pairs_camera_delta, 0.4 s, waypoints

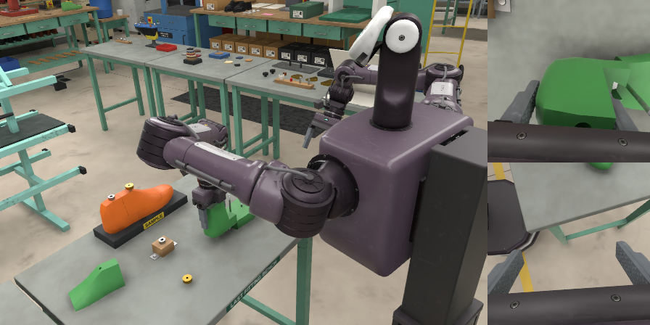R 259 -42 1423, -34 93 15, -64 -34 69, 110. L -92 168 1245, 5 87 48, 60 -41 69, 68. Base. Camera 820, -5 -87 -48

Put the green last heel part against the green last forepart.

R: position x=+0 y=+0 z=+0 | L: position x=+1 y=+7 z=+4 rotation rx=+0.1 ry=+0.0 rz=+0.0 grip=-18 | base forward=+0 left=+0 turn_left=+0.0
